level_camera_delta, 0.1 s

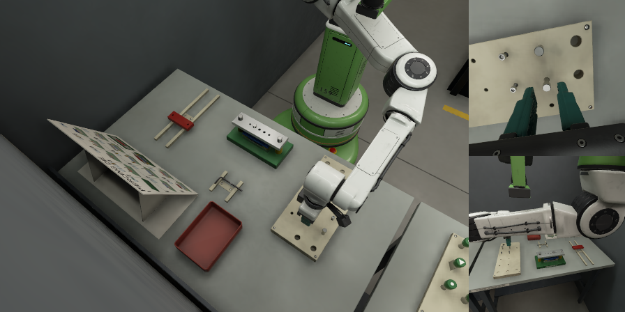R 165 908 352, 0 100 0, -61 0 -79, 31. Base. Camera 993, -5 85 53, 100 6 0

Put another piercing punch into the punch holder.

R500502500499500500500 B500500500
